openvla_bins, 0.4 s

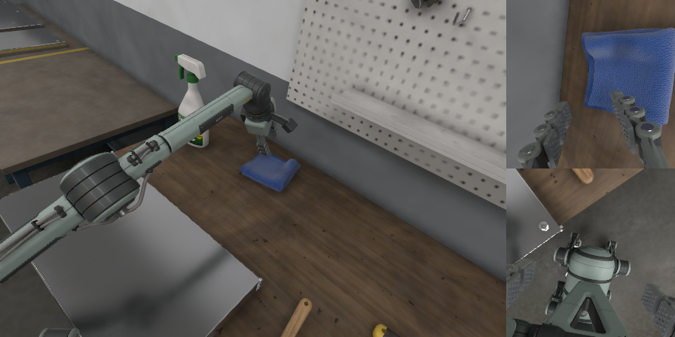R -153 234 218, -11 76 65, 4 65 -76, 116. L 45 -76 830, 19 37 91, -30 90 -31, 50. Camera 577, 11 -76 -64

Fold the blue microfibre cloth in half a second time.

128 128 128 128 128 128 255 124 128 130 114 110 77 110
